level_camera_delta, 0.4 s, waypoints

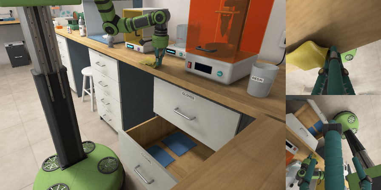R -123 -76 525, 0 100 0, -78 0 -62, 102. L 79 307 948, -4 100 8, 60 9 -80, 9. Camera 1196, -1 47 88, 100 1 0

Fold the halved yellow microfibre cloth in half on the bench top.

R499500500500500500501 L489472513489500492496
